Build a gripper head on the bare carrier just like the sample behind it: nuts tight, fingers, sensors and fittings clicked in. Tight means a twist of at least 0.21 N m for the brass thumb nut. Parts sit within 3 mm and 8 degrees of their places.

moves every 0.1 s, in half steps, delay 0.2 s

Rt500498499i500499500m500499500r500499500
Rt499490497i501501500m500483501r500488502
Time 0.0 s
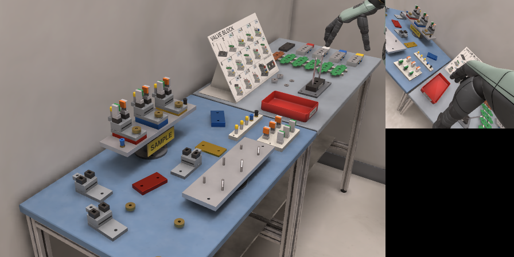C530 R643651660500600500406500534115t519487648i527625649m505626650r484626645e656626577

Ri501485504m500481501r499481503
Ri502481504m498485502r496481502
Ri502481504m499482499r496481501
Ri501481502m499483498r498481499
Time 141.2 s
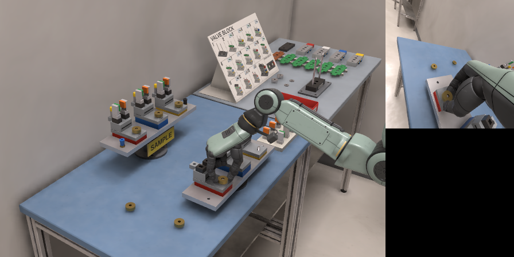C530 R524704528500600500401500485013t514533649i521577650m508554576r487552567e624666491

Rt503493499i499509500m500500502r500498505
Rt505494500m500498508r500497508
Rt504498501i499504501m500499507r500497508
Rt503501501m500500507r500499507
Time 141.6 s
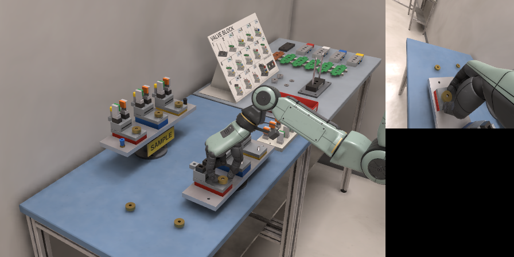C530 R524704528500600500403500476019t514529648i520581650m508554576r487551569e622665493

R500490500t501498500i500502500m500500503
R500472500t501498500m500500503r500500503
R483464493m500500503
R450468481500502500500
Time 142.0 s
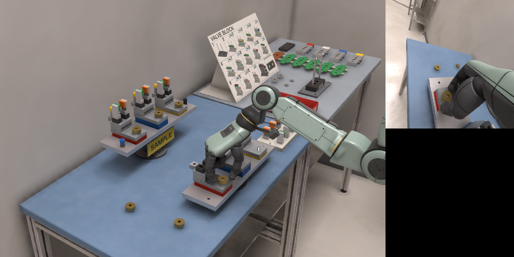C530 R524703528500600500403500476023t519527648i520585650m508553585r487548578e622665493

R415482472m500500503
R389496465
R377508467500502500500
R375518472
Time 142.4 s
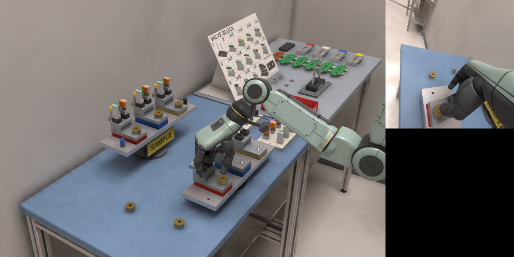C530 R514697524500600500403500477026t519525648i520588650m508553588r487548580e614664496

R381528479499502503500
R390534487499502503500
R399536496
R412540505502502504500
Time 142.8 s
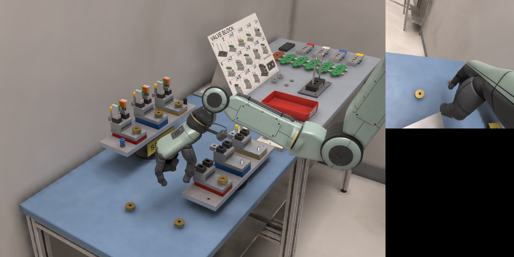C530 R487700518501600500402501478026t519525648i520588650m508553589r487548580e594659501

R424542510
R436542515500502504500
R445542520
R456538520501502502500
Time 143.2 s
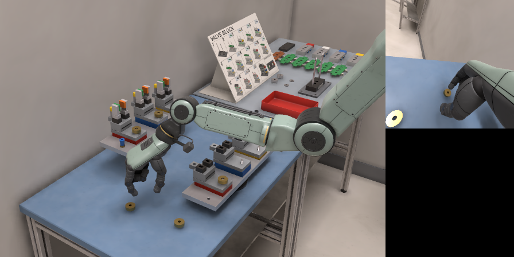C530 R467709518501600500402502479026t519525648i520588650m508553589r487548580e577651504

R469530518501502502500
R482520514
hold
hold
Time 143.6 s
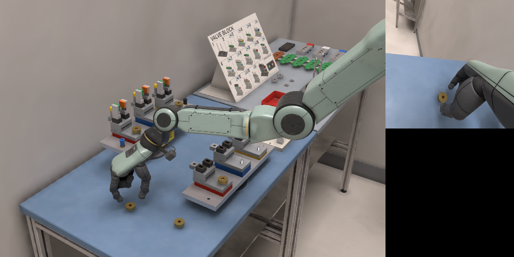C530 R457717522501600500402501480026t519525648i520588650m508553589r487548580e565642508

hold
R500502500
R502514495
R503524489
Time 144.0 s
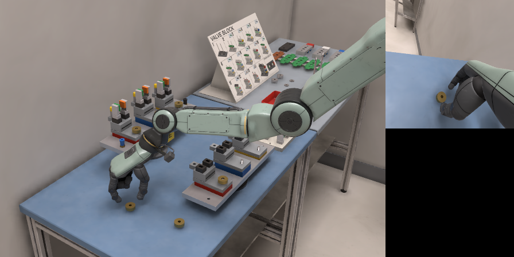C530 R456718522500600500402500480026t519525648i520588650m508553589r487548580e565641508

R504528491
R503524496
R500514500
R500506500
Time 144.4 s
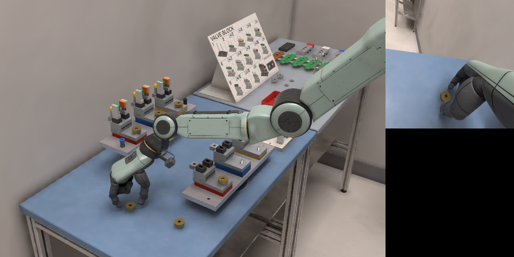C530 R457722521500600500402500480026t519525648i520588650m508553589r487548580e564641508

hold
hold
Rt500503500i500498500
Rt500507500i500494500
Rt500510500i500491500
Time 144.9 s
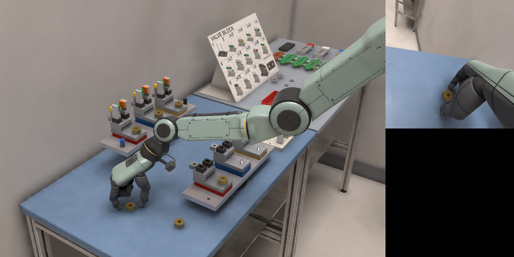C530 R457724521500600500402500480026t519525648i520588650m508553589r487548580e564640508

Rt500510500i501489500
Rt500501500i500498500
Rt501506499i501493499m500500498r500500498
Rt501511497i502489497m500500496r500500496
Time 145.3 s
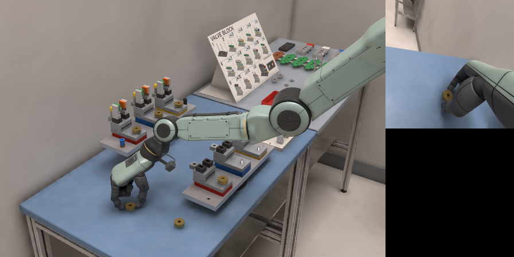C530 R457724521500600500402500480014t519534648i520580650m508553589r487548580e564640508

Rt501514496i502486496
Rm500500496r500500496
Rt501513496i502486496m500500496r500500497
Rt501513497r500500497
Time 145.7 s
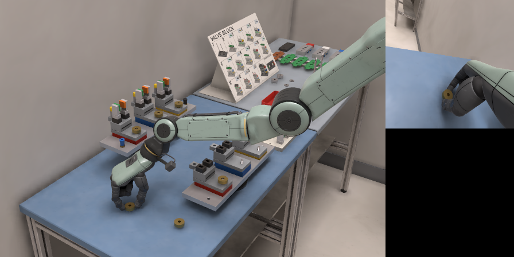C530 R457724521500600500402500480011t520536648i521578650m508553586r487548576e564640508

Rm500500496r500501497
Rm500500496r500501497
hold
Rm500500497r500501497
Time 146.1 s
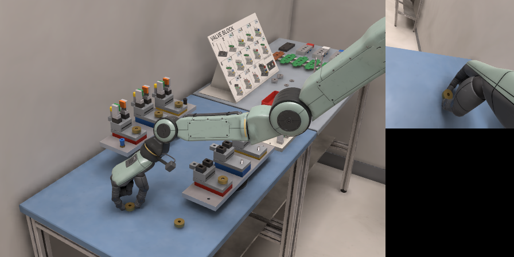C530 R457724521500600500402500480010t520536648i521578649m508553581r487548573e564640508

R501490502
R501474502m500501498r500501498
R504448503500496500500
R511424503500490500500r500502499
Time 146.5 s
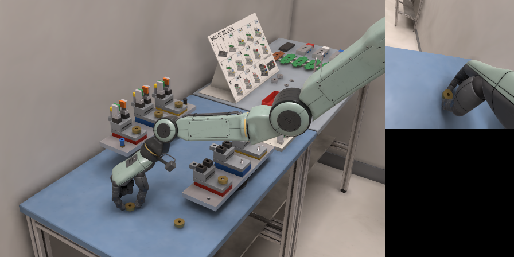C530 R457724521500600500402500480010t520536648i521578649m509553577r487550569e564641508

R523414509500486500500
R537414515500484500500
R550416519497484499500
R568420526499482498500
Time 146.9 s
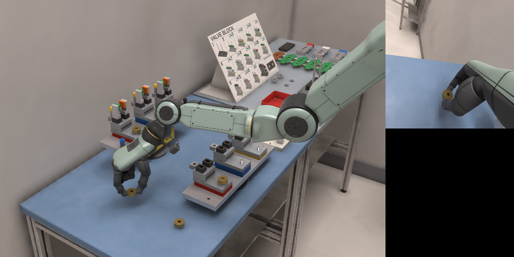C530 R460709522499600501403500474011t520536648i521578649m509554576r487552568e569645508

R586426532499480498500
R600436536498480496500
R609448540498480496500
R615462544498480496500
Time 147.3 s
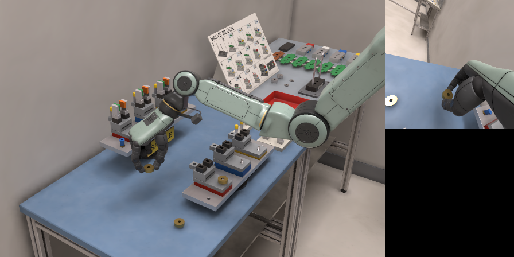C530 R474692527498600501408499462011t520536648i521578649m509554576r487552568e579650510

R618474545498478496500
R620484544498478496500
R620494544498480496500
R620508544500480496500
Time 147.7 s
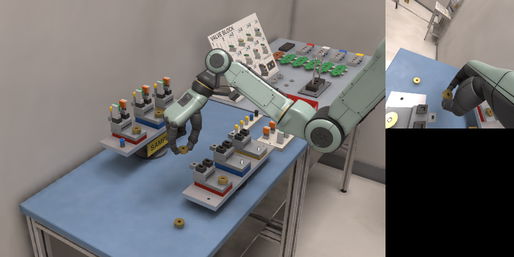C530 R499683536499600500414499448011t520536648i521578649m509554576r487552568e591655513

R617518543501478497500
R603530539499480498500
R587540533498484496500
R562548524500486496500
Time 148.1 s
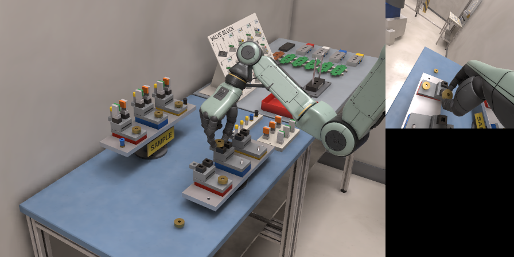C530 R525684546498600501424499436011t520536648i521578649m509554576r487552568e603659513

R540552515501488497500
R520546508501492497500
R506534503
R500516500
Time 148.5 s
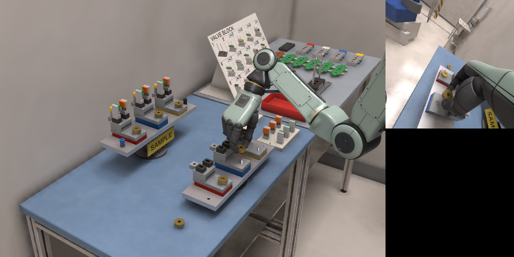C530 R539694551499600500431499428011t520536648i521578649m509554576r487552568e609661513

hold
R500500500
hold
hold
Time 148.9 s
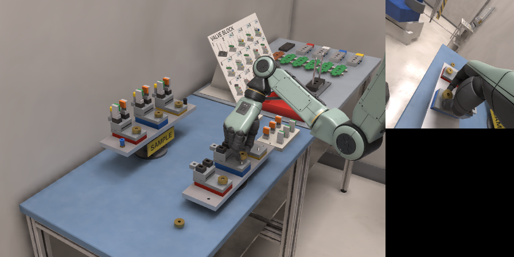C530 R540698551500600500432500427011t520536648i521578649m509554576r487552568e610661512

R501500502
R502502504
R502506504
R500510500
R500510500
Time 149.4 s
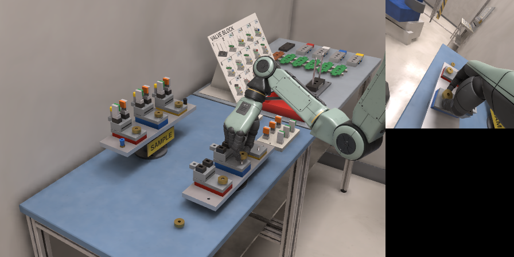C530 R540699552500600500432500427011t520536648i521578649m509554576r487552568e610661512

R500510500
R500512500
R500512500
R500508500500498500500
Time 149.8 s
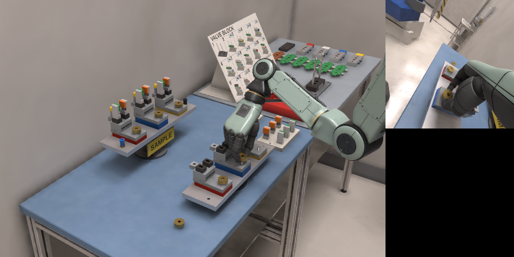C530 R540701552500600500432500427011t520536648i521578649m509554576r487552568e610661512

hold
hold
R501504497t500507498i501492498
R501500497t500501500i500499500
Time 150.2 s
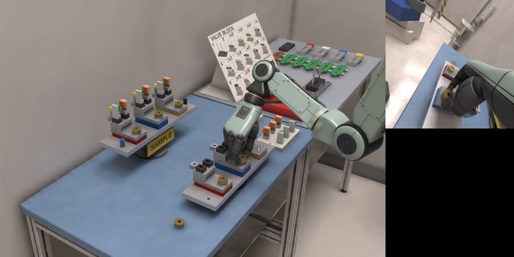C530 R540702552500600500432500426011t520536648i521578649m509554576r487552568e610661512

Rt500499500i500501500
hold
Rt500499500i500501500
Ri500501500
Rt500497500i499504500
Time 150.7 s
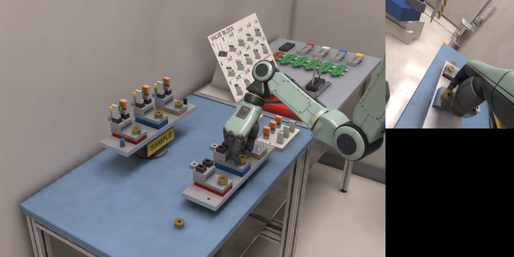C530 R540702552500600500432500426014t519534648i520580650m509554576r487552568e610661512

R505500504t501497500
R509500513i500502500
R501498533t500497500m500499506r500498505
R488498547
R463500510m500499506r500498505
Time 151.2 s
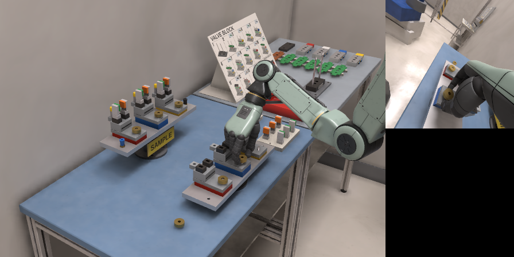C530 R541702553500600500432500426019t520531648i520585650m509554576r487552568e610661512

R445500459i501493499
R480500448500500500500t500499500i500499500m500500503r500499503
R530500466i500501500m499499504r500499505
R544500463
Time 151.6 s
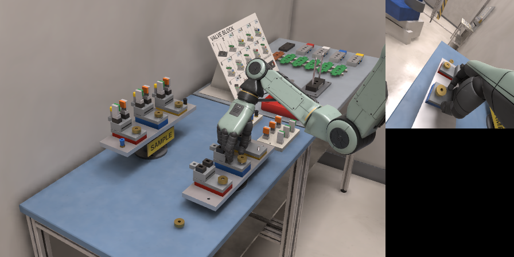C530 R534702554500600500432500426020t520529648i520583650m509553583r487550573e606660515

R537500454t506502500m500500503
R542502489t507507500m500501502r500500501
R552502539t504508499i499500500
R518500547t500502500m500500501r500500501
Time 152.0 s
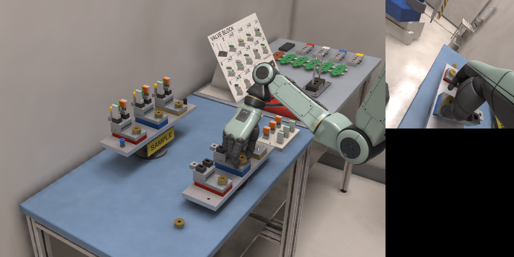C530 R541702546500600500432500426026t518523649i520584650m508552587r487549578e612663508

R470500534t499500500m500500501
R459500537r500500501
R465500550t499499500m500500501
R456500511i500493499
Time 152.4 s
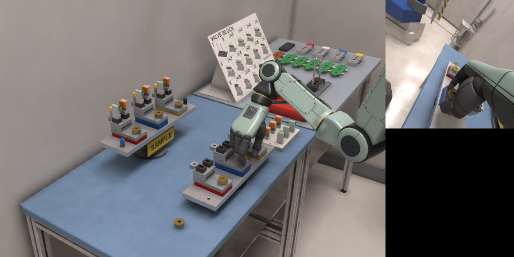C530 R544702552500600499433499426022t520529648i520587650m508552588r487549579e611662511

R446500461
R482500448i500499500
R532498466
R542500464
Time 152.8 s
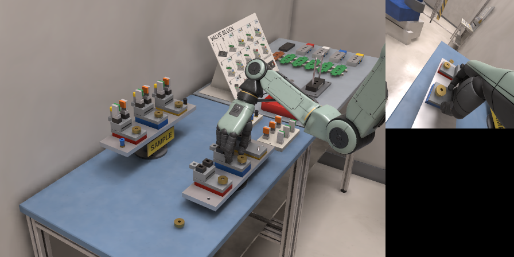C530 R534703554500600499432500426021t520528648i520584650m508552589r487549579e606659515

R534500453t506503500
R544500489
R554502539t504508499
R517502550t500502500
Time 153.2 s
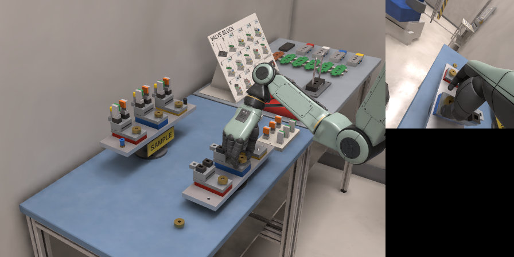C530 R541702546500600500432500426027t517522649i520584650m508552589r487549579e612663508

R468500535t499500500
R457500538
R465500550
R458500510i500494499
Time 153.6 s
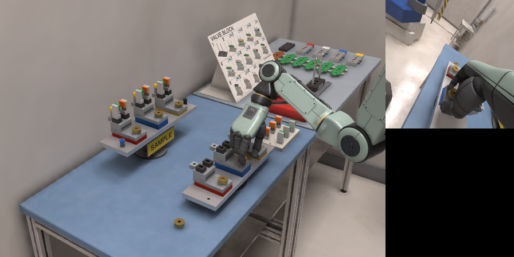C530 R544702552500600499433499426022t520529648i520587650m508552589r487549579e611662512

R447498458i500495499
R482498448i500499500
R532500466
R542502464
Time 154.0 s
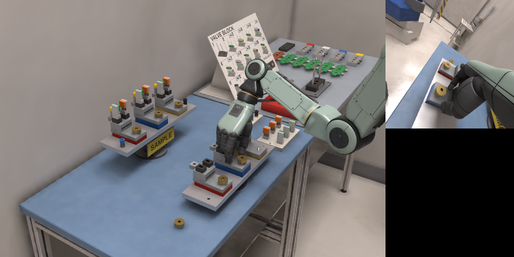C530 R534703554500600499432500426021t520528648i520584650m508552589r487549579e606660515

R535502455t506502500
R545500490t507507500
R554500539t505508500
R518502547t501502500
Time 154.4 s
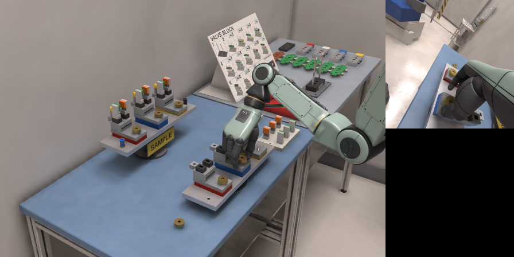C530 R541703546500600500432500426027t517522649i520584650m508552589r487549579e612663508

R468502535t499500500
R457500538
R465500550
R458500510
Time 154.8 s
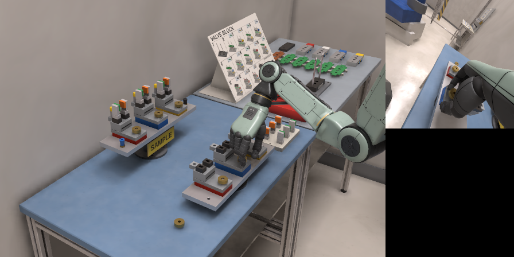C530 R544703552500600499433499426022t521529649i521587650m508552589r487549579e611662511

R447498460i500496500
R483498450i500499500
R532500466
R542500464
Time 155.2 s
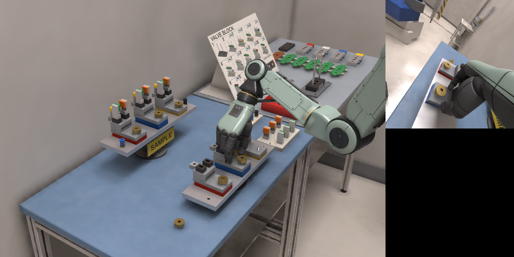C530 R534703554500600499432500426021t520528649i520584650m508552589r487549579e606660515

R535502455
R545502490t507507500
R556500538t505509499
R543500543t501502500
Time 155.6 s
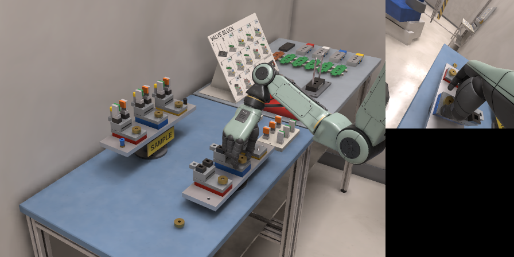C530 R541703546500600500432500426027t517522649i520584650m508552589r487549579e612663508

R518502522t499500500
hold
hold
R499498498
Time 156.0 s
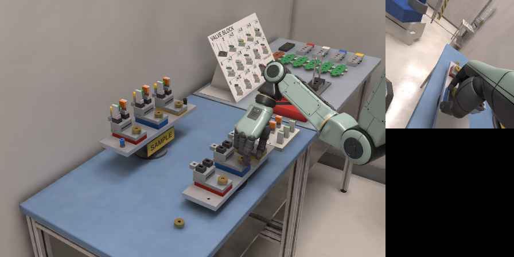C530 R549703552499600500432499426020t521529649i520584650m508552589r487549579e614663509

hold
hold
R499500503
hold
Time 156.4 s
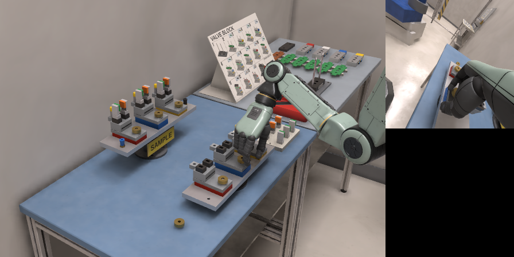C530 R549703552500600500432500426021t520529649i520584650m508552589r487549579e614663509

hold
hold
hold
R474500507
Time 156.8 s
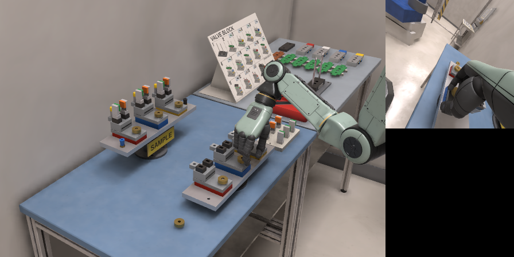C530 R549703552500600500432500426021t520529649i520584650m508552589r487549579e614663509

R451500514
R453498536i499501500
R463500551
R455500510i499494499
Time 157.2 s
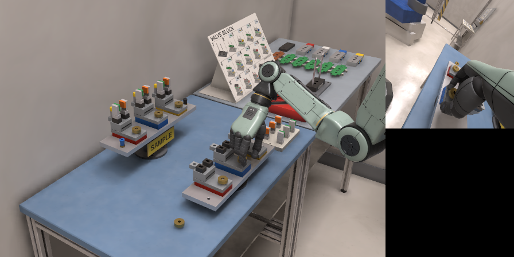C530 R544703552500600499433500426022t520528649i521587650m508552589r487549579e611662512

R448498457
R487498448i500499500
R533500465
R543500462
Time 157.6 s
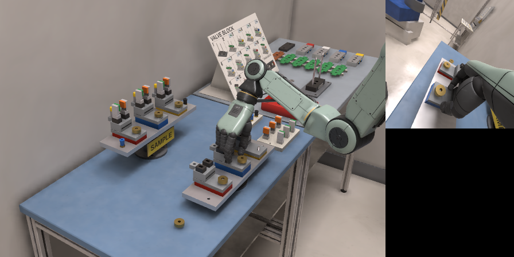C530 R534703554500600499432500426021t520528649i520584650m508552589r487549579e606659515

R536502456
R546502497t506508499
R552500543t504508499
R512500545t501502500
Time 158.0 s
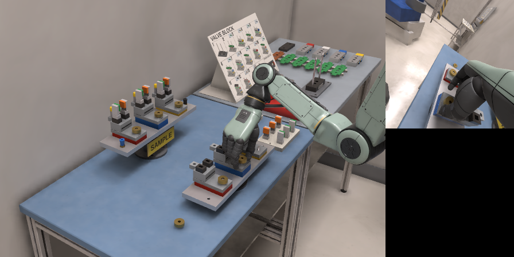C530 R541703546500600500432500426027t518523649i520585650m508552589r487549579e612663508

R467500531t499500500
R458500540t498499500
R467500549t499499500
R456500507i499494499
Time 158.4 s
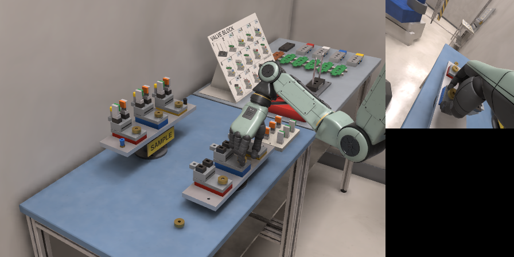C530 R544703552500600499433499426022t521529649i520587650m508552589r487549579e611662512

R448498457i500496499
R488498450i500499500
R534498466
R541500463
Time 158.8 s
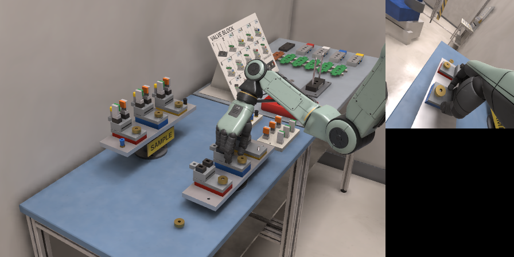C530 R534703554500600499432500426021t520528649i520584650m508552589r487549579e606659515

R535502455
R545502495t506507500
R552500543t504508499
R513500547t501502500
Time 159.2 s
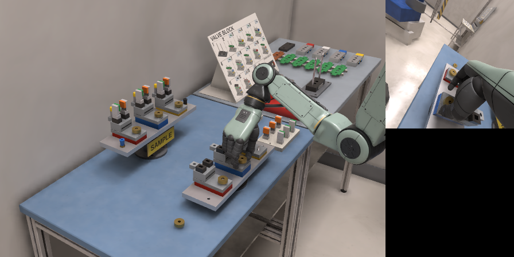C530 R541703546500600500432500426027t518522649i520584650m508552589r487549579e612663508

R467500533t499500500
R458500540
R465500550t499499500
R456500507i500494499
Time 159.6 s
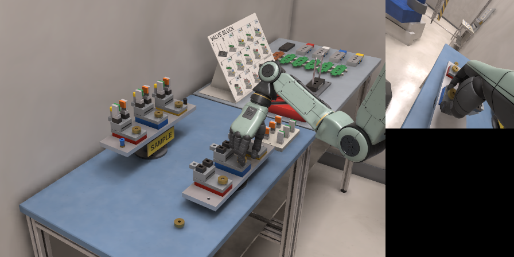C530 R544703552500600499433499426022t521529649i520587651m508552589r487549579e611662512

R450498456
R488498450i500499500
R533500467
R541500463
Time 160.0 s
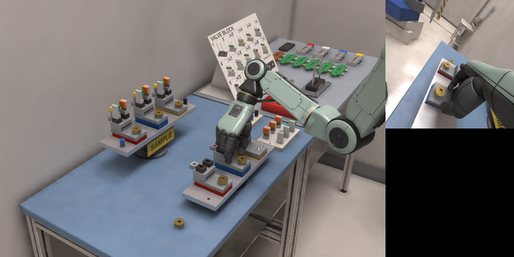C530 R534703554500600499432500426021t520528649i520584650m508552589r487549579e606660515

R535502455
R545502495t507508500
R552500543t504508499
R514500549t501502500
